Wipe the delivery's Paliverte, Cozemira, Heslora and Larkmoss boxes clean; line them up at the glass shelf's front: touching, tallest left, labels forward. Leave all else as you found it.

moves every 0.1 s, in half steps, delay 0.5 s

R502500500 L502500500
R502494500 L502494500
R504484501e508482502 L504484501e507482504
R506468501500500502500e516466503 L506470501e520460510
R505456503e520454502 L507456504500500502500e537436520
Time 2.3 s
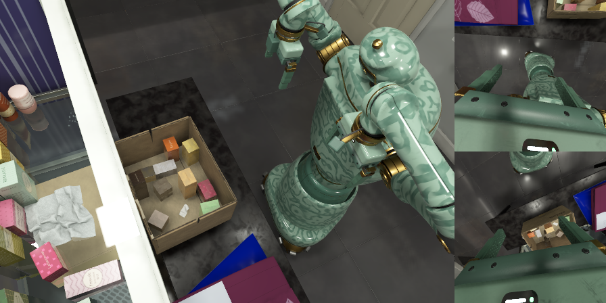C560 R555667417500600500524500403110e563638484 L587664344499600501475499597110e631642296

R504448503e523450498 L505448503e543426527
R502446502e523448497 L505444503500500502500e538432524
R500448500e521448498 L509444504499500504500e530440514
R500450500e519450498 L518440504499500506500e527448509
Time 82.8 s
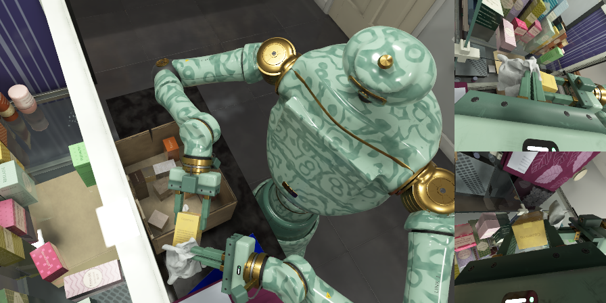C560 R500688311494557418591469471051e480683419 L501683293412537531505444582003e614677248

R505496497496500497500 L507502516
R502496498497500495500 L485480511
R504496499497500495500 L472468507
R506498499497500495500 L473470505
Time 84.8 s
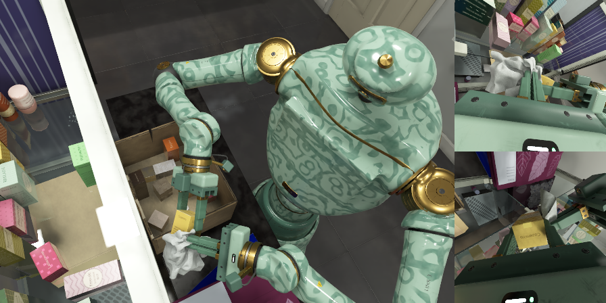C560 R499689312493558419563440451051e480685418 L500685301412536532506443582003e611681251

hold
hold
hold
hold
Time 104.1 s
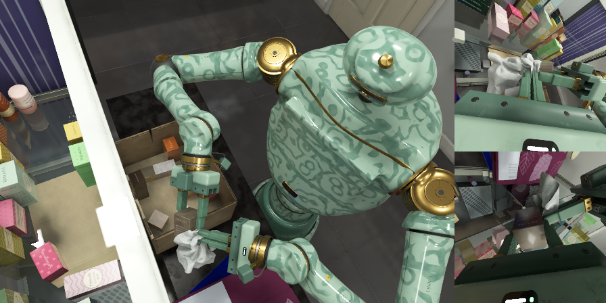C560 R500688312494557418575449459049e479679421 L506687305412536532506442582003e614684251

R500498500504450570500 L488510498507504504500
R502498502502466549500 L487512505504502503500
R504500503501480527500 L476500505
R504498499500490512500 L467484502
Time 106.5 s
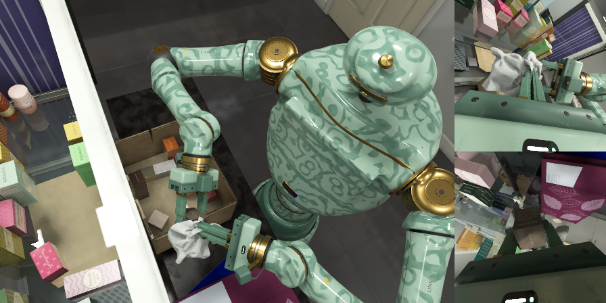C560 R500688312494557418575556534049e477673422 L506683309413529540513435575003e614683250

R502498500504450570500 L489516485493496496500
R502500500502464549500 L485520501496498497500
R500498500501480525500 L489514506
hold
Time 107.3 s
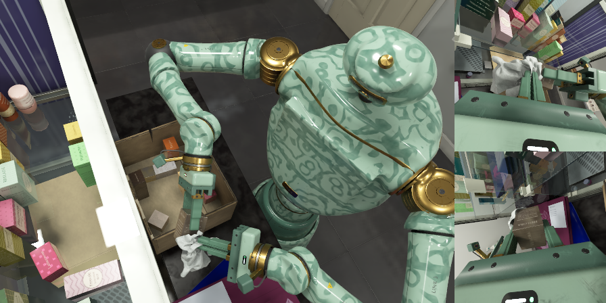C560 R500688312494557418466576556049e476667422 L505687301413536532506442581003e615681249

hold
hold
hold
L499502504
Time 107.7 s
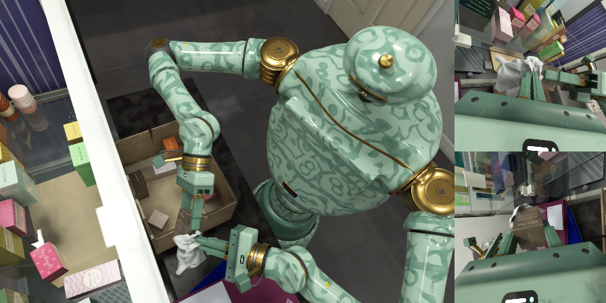C560 R500688312494558418462574555049e476667423 L504687301412536532506442582003e615681250

L493504505
R502496498500498502500 L478496506
R504496499497496504500 L464484505
R505496497497496504500 L456478503
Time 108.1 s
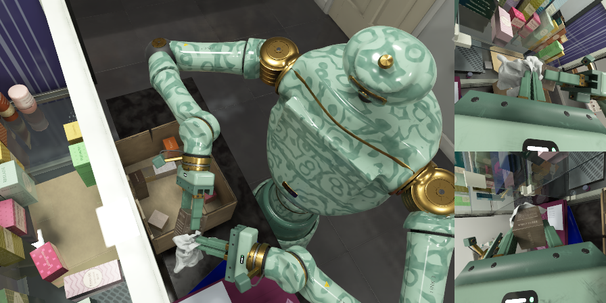C560 R500688312494557418462574555049e476667423 L504687301412536532506442582003e615681250

R504496499497496504500 L460480504
R504494499497494504500 L491496506
R506494499497494504500 L525514509
R505494497499494506500 L543526509
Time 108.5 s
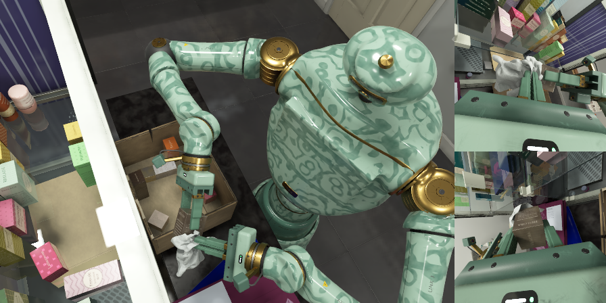C560 R499688312493558419461573556049e476667423 L502687301412536532506442582003e613681250

R503494496497496505500 L541524508
R501494496497496505500 L509508506500500500500e506500499
R500494498497496504500 L476488505
R502494498497496504500 L458476504
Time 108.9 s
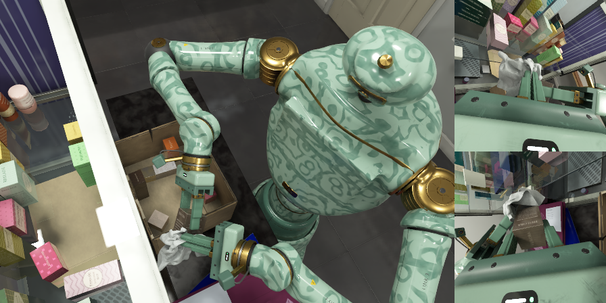C560 R499688312493558419458572555049e476667423 L496684302412536532506442582003e607679251

R504496499497494504500 L463478503
R509496498497494504500 L491496504
R507496497497494505500 L523514509
R505494497497494505500 L540526512
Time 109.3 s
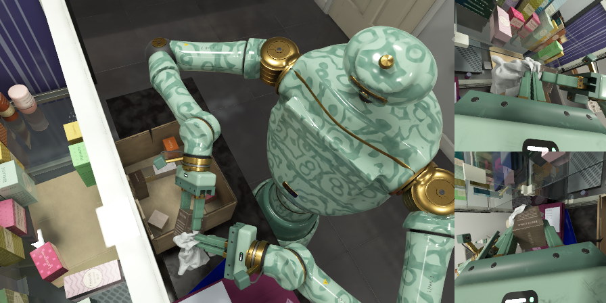C560 R499688312493558419453570554049e476667422 L503687302412536532506443582003e613682250

R504492499498492508500 L540528512
R502494498499482526500 L530514504
R502494498499466547500 L517496495498500498500
R500498500503450568500 L508482489495498497500
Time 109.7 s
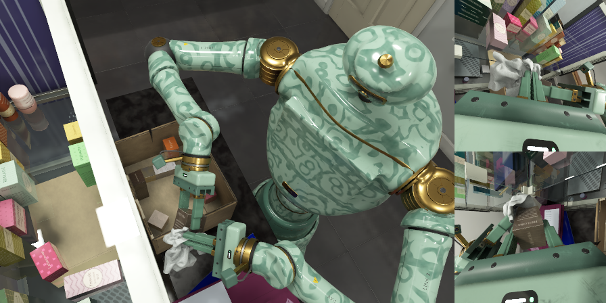C560 R499688312493558419450569553049e476666423 L497683302412536532506443582003e608678251

R500500502505440585500 L504482489492498498500
R500500502506436591500 L502486490494498499500
R500498502507436589500 L499490494494496499500
R500498500504448572500 L493500503
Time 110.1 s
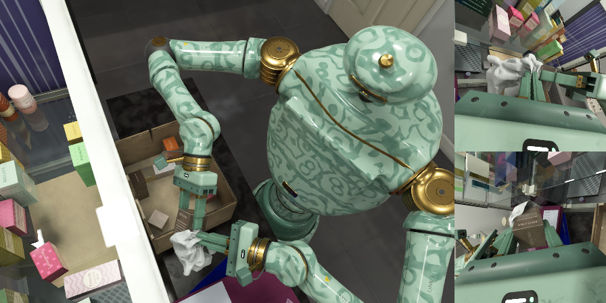C560 R500688312494558419440563549049e476666422 L505687304412536532506443582003e614682250

R500498502502464549500 L486508509
R500498502501480527500 L473504511
R502498500502490513500 L462492509
R502498498499496506500 L458486508
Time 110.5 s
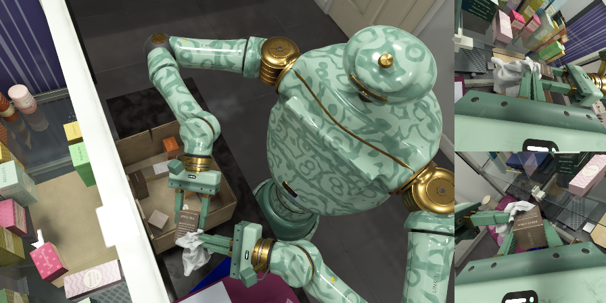C560 R500688312494557418403515518049e476663423 L506684301412538529504446584003e615679249

R502496498497496504500 L462486507
R502496500497496504500 L493494513
R504496501499496504500 L525502517
R504494499499496504500 L545508519
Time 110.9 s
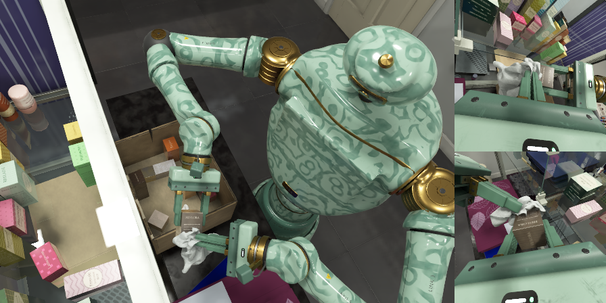C560 R499688312494557418403476490049e475660423 L503685302412539527503447585003e611679250

R502494498499496504500 L543508519
R500496498499498504500 L511502515
R500496500499498504500 L476492509
R500498500497496504500 L458484508
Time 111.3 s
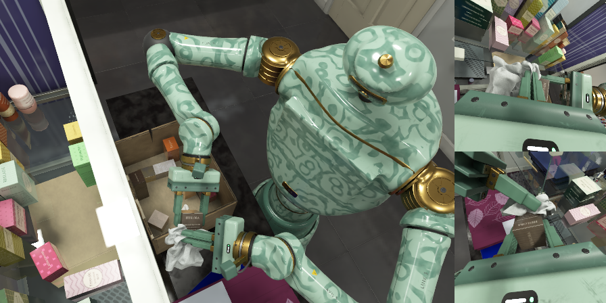C560 R499688312494558418405472487049e475660423 L497682304412539527503447585003e605678252

R502496500497496504500 L462484507
R504496499499496506500 L491494513
R504494499499496506500 L525504517
R504494499499496506500 L544512523e519508496
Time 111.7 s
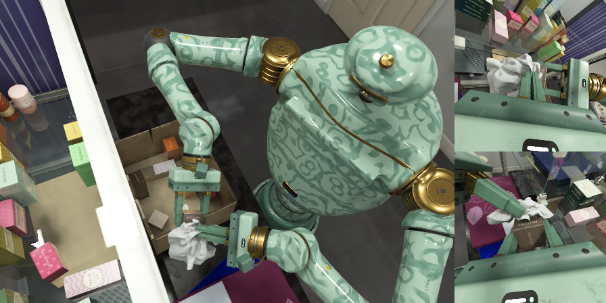C560 R500688312494558419406469485049e475659423 L503683307412539527503447585003e609680251

R502494498499496504500 L545510521
L540496504
R500498500498500500500 L531480486
L520478484
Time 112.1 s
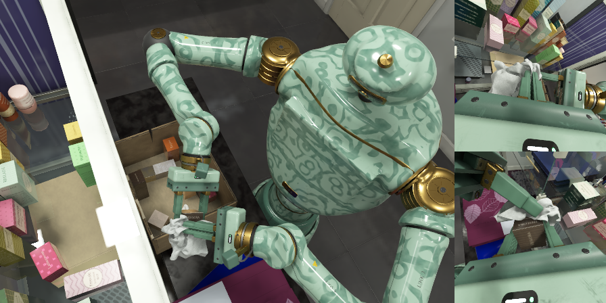C560 R499688312494558419408466483049e475659423 L497680308412539527503447585003e603678252

hold
hold
hold
hold
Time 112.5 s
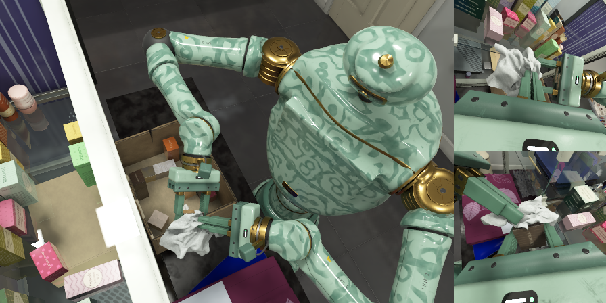C560 R500688312494557418409463480049e475659423 L506681311412539527503447585003e608679251

R502498500 L502498500
R502498500
R502498500
R502498500
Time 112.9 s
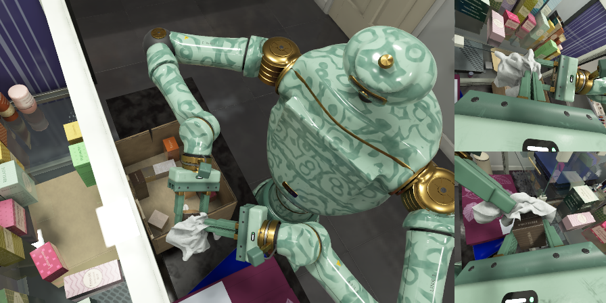C560 R500688312494557418409463481049e475659423 L508678309412539527503447585003e610676249

R502498500500500502500
hold
hold
hold
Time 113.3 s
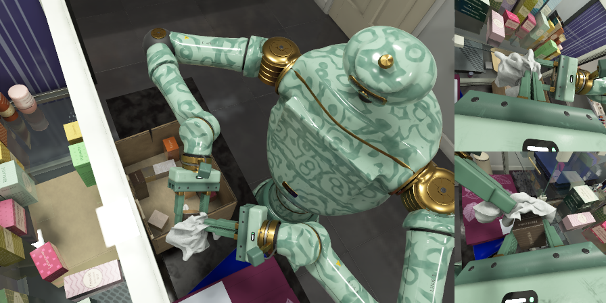C560 R500688312494557418409463481049e475659423 L508678309412539527503447585003e610676249

hold
hold
R499498504500500498500 L502498498
R491500516502508488500 L509498487
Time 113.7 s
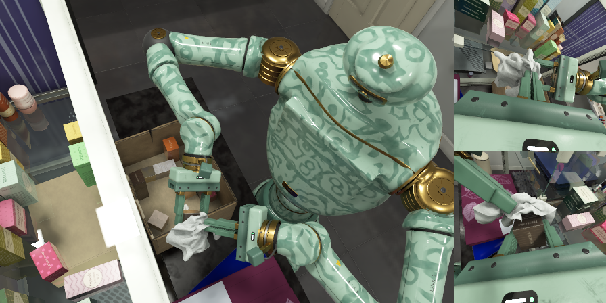C560 R500688312494557418409462481049e475659423 L508678309412539527503447585003e610676249

R478504536507520475500 L514500472
R460510565513534456500 L515512456500502498500
R443514589517548438500 L513528445503504496500
R432516603519560428500 L504548448505508495500
R429516608521566427500 L495558454507508495500
R428516612522568429500 L493550466505506495500
R430516612524570433500 L494534478503504496500
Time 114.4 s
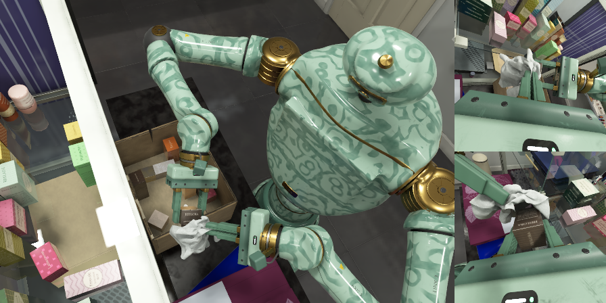C560 R498688315494559420405471486049e476659427 L509678306412539527503447585003e613676248

R431514611525574438500 L498516491502502498500
R429514610526576440500
R428516612526580444500
R428516612527582446500
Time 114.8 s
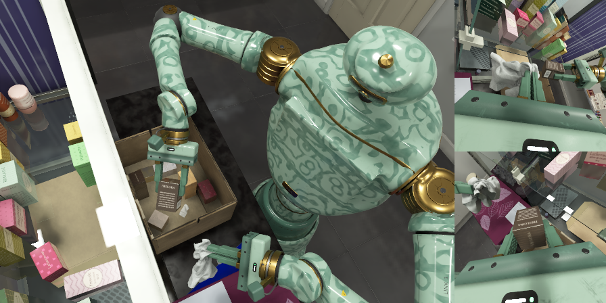C560 R485691335495571430405518524049e482656445 L510687295415541532505444583003e622676247

R430516612528584451500
R428514612528586455500
R429516610529588459500
R426514601530588463500
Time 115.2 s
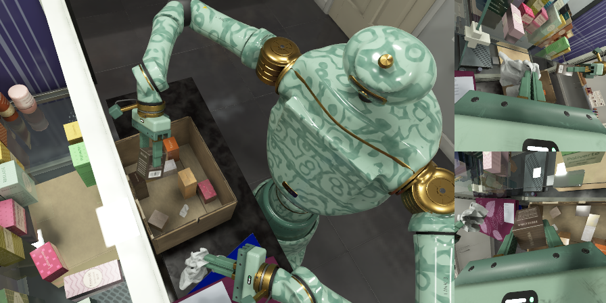C560 R471695358499582443446547570049e489655459 L509692292416541535506443582003e623677247

R418514571531590467500
R409512535532590472500e453490438
R403512497529580477500e439486408
R400510470524564484500e435484385
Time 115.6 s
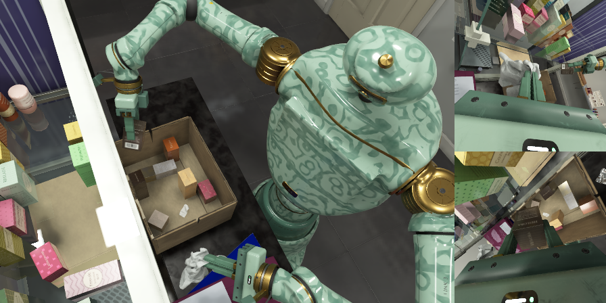C560 R456698382502591458513541590049e494655465 L509692292416541535506443582003e623677247

R406510461516540493500
R418506461508518500500
R442504472504506503500
R463504482502502502500
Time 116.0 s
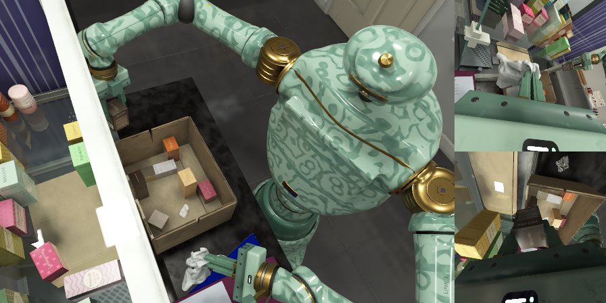C560 R440701397506597475573513567049e489655459 L509691292416541534505443582003e623676247

R481502492
hold
hold
hold
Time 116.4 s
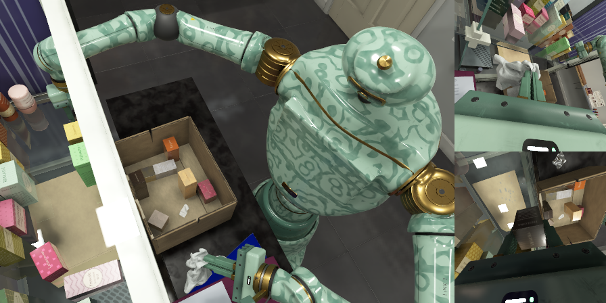C560 R421703390508598483591499542049e478653436 L509692292416541534505443582003e622677247

hold
hold
hold
hold
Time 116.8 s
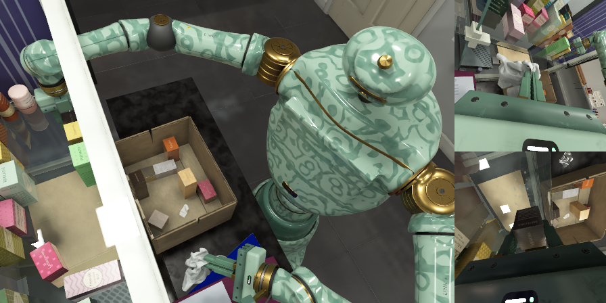C560 R415704388508598484591500541049e476653428 L509692292416541535505443582003e623677247

hold
hold
hold
hold
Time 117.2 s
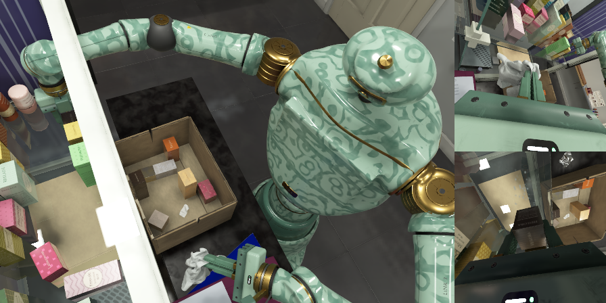C560 R415704388507598484591500541049e476653428 L509692292416541535505443582003e623677247

hold
hold
hold
hold
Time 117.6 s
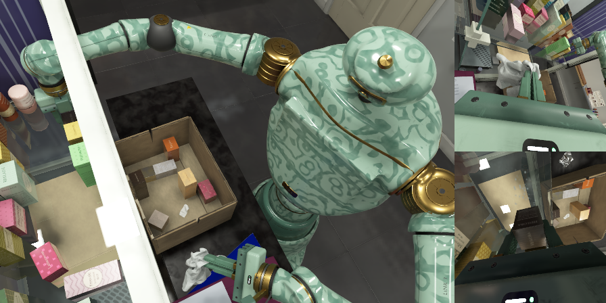C560 R415704388507598484591500541049e476653428 L509692292416541535505443582003e623677247

hold
hold
hold
hold
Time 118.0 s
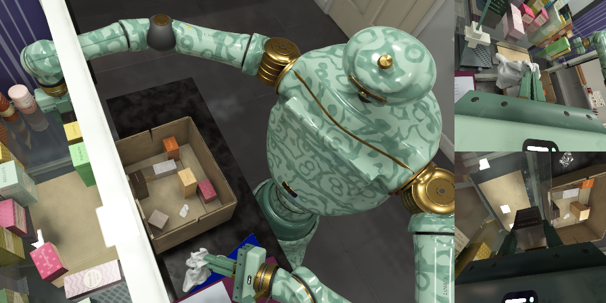C560 R415704388507598484591500541049e476653428 L509691292416541535505443582003e623677247

hold
R504500493
R507502485502500502500
R508504481
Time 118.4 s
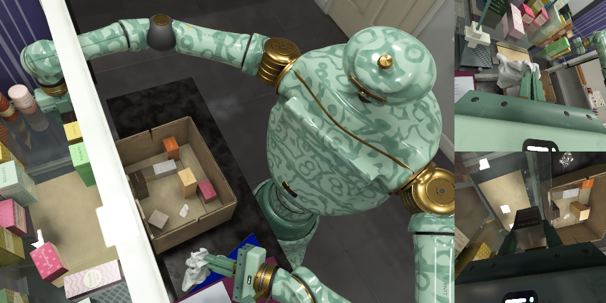C560 R415704388507598484591500541049e476653428 L509692292416541535505443582003e623677247

R507502483
R510500482
R510500482
R510500482
R510500482
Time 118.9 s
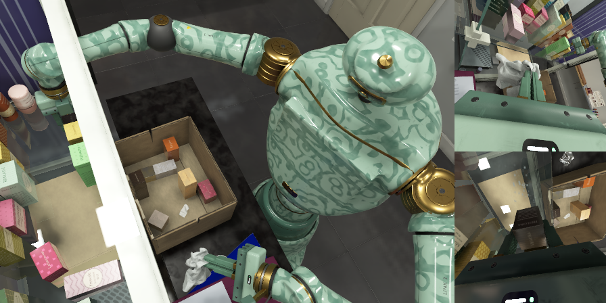C560 R416704386507599485591500541049e476653428 L509692292416541535505443582003e623677247

R510498480
R510500482
R509502487
R505504495500500500523
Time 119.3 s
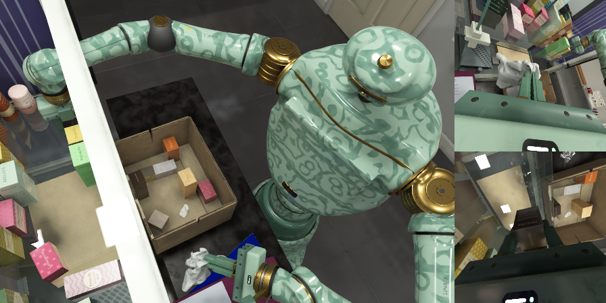C560 R418705382506599485591500541049e476653428 L509691292416541535505443582003e623677247

hold
hold
hold
hold
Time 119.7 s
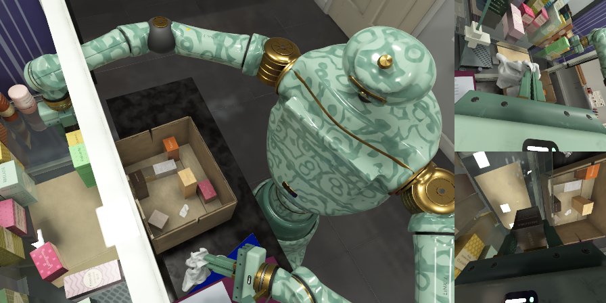C560 R419705378506599485591500541049e476653427 L509691292416541535505443582003e623677247

hold
R500490500
R502478500
R506458501
R515444507
R537446518
R562462529500500500507e518480573
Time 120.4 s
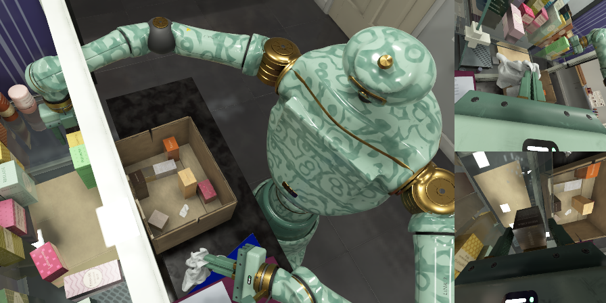C560 R420706378507599485591500541072e476653427 L509691292416541535505443582003e623677247

R582488527502496502500
R593514513505490505500
R589544483508480510500
R581564453511472516500
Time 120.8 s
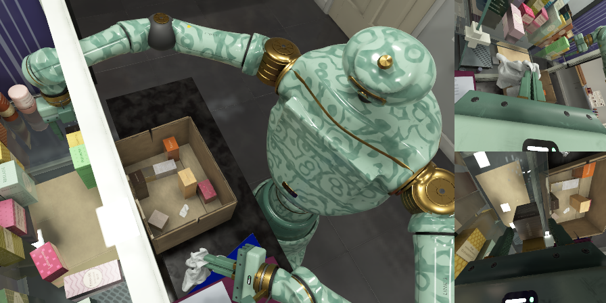C560 R421698378506599485591500541072e476650428 L509692292416541535506443582003e623677247

R572574435514468519500
R569576430516466520500
R570578428517464518500
R570576428519464518500
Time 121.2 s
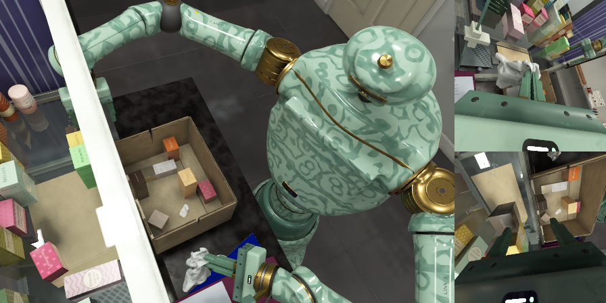C560 R436695382504599487590503544079e481649443 L509691292416541535506443582003e623677247

R567576430519466518500
R564576435519468516500
R559578442519468516500e493528401
R549578449520470514500e501532404
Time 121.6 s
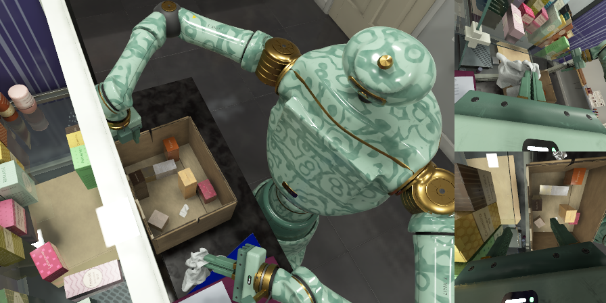C560 R452709370492600497578508562079e479653440 L509692292416541535505443582003e623677247

R536564462514478511500e506530422
R523546476511486506500
R510522490505492503500
hold
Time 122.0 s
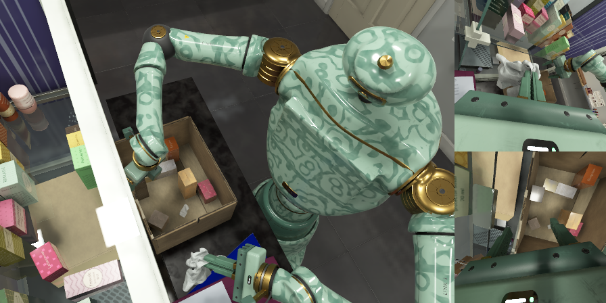C560 R465726356479598508559506580079e475658422 L509692292416541534505443582003e622677247

hold
hold
hold
hold
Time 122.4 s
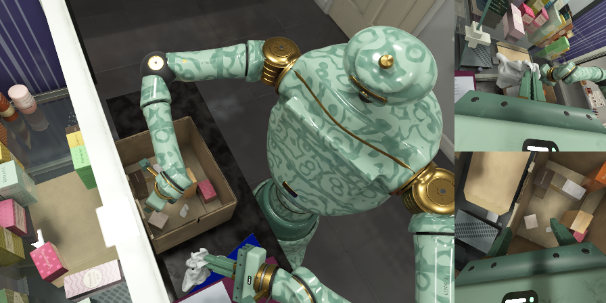C560 R473740347470594515545500589079e476664405 L509692292416541535505443582003e623677247

hold
R500500502
hold
hold
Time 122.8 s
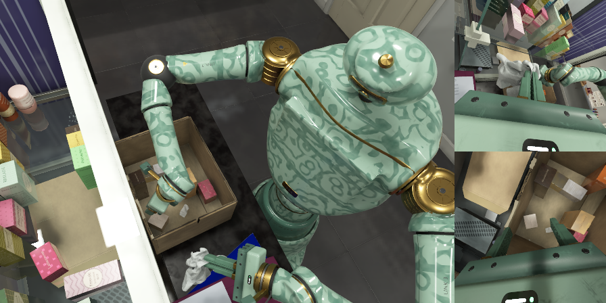C560 R473740347469594515543499590079e476664404 L509691292416541535506443582003e623677247

R500498500
hold
hold
hold
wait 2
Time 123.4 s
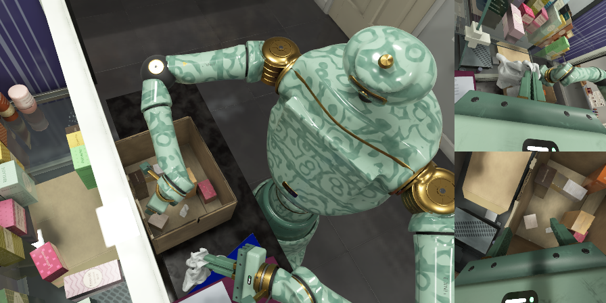C560 R473741347469594515543500590079e476664404 L509692292416541535505443582003e623677247

hold
hold
R500516500
R500538500
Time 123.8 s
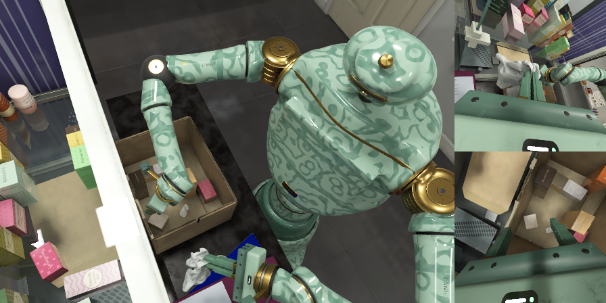C560 R473740347469594515543500590079e476664404 L509691292416541535506443582003e623677247

R502568500498500502500
R502590500498498502500
R502604500
R502608500
R502608500
R502602500
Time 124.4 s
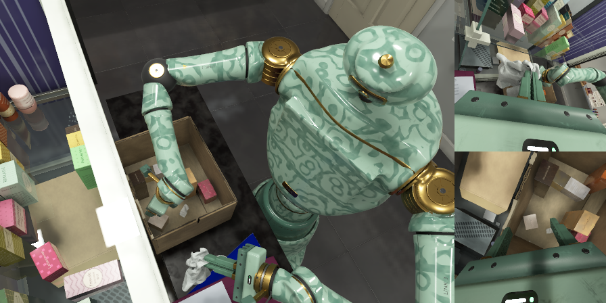C560 R473746347469594515544500590079e476667403 L509691292416541535505443582003e623677247

R502582500
R502560500
R500534498
R500516500
